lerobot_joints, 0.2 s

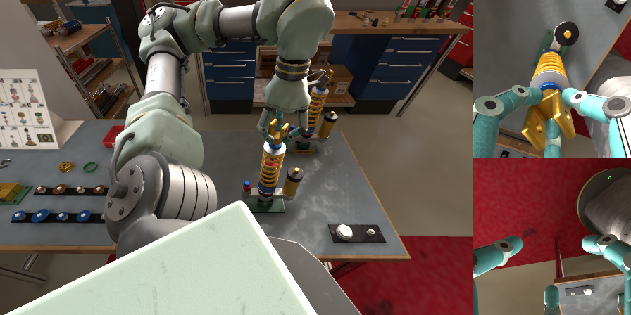R joints 125 72 -89 118 -125 151 60, 335 -374 1131, 0 0 -100, -34 94 0, 73, tips 0 -44 146, 39 22 146, -38 22 146. L joints 124 72 -100 131 -111 124 -47, 326 334 1056, 1 -1 -100, 45 -89 1, 26, tips 0 21 146, 18 -10 146, -20 -10 146. Torso joints 332. Base. Head 61 48. Camera 63 68 1370, 32 59 -74, 88 -48 0
{"right_j1.pos": 124.7, "right_j2.pos": 71.6, "right_j3.pos": -88.9, "right_j4.pos": 118.0, "right_j5.pos": -125.4, "right_j6.pos": 151.1, "right_j7.pos": 59.7, "right_grip.pos": 51, "right_thumb_x.pos": 0.0, "right_thumb_y.pos": -44.4, "right_thumb_z.pos": 146.3, "right_index_x.pos": 38.8, "right_index_y.pos": 22.2, "right_index_z.pos": 146.4, "right_middle_x.pos": -38.3, "right_middle_y.pos": 21.8, "right_middle_z.pos": 146.2, "left_j1.pos": 124.3, "left_j2.pos": 72.5, "left_j3.pos": -100.5, "left_j4.pos": 130.8, "left_j5.pos": -110.9, "left_j6.pos": 123.6, "left_j7.pos": -47.2, "left_grip.pos": 19, "left_thumb_x.pos": 0.0, "left_thumb_y.pos": 20.7, "left_thumb_z.pos": 146.5, "left_index_x.pos": 18.2, "left_index_y.pos": -9.6, "left_index_z.pos": 145.9, "left_middle_x.pos": -20.0, "left_middle_y.pos": -10.2, "left_middle_z.pos": 145.8, "t1.pos": 332.4, "forward.pos": 0.0, "left.pos": 0.0, "turn_left.pos": 0.0, "pan.pos": 61.1, "tilt.pos": 47.7}

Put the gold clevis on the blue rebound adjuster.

{"right_j1.pos": 124.7, "right_j2.pos": 71.5, "right_j3.pos": -88.8, "right_j4.pos": 118.0, "right_j5.pos": -125.4, "right_j6.pos": 151.0, "right_j7.pos": 59.9, "right_grip.pos": 51, "right_thumb_x.pos": 0.0, "right_thumb_y.pos": -44.6, "right_thumb_z.pos": 146.3, "right_index_x.pos": 38.6, "right_index_y.pos": 22.4, "right_index_z.pos": 146.4, "right_middle_x.pos": -38.4, "right_middle_y.pos": 22.0, "right_middle_z.pos": 146.2, "left_j1.pos": 126.3, "left_j2.pos": 72.6, "left_j3.pos": -103.0, "left_j4.pos": 130.4, "left_j5.pos": -110.3, "left_j6.pos": 123.0, "left_j7.pos": -86.1, "left_grip.pos": 8, "left_thumb_x.pos": 0.0, "left_thumb_y.pos": 14.2, "left_thumb_z.pos": 143.8, "left_index_x.pos": -1.7, "left_index_y.pos": -5.9, "left_index_z.pos": 136.4, "left_middle_x.pos": 1.1, "left_middle_y.pos": -6.9, "left_middle_z.pos": 136.4, "t1.pos": 332.4, "forward.pos": 0.0, "left.pos": 0.2, "turn_left.pos": 0.0, "pan.pos": 61.1, "tilt.pos": 47.7}
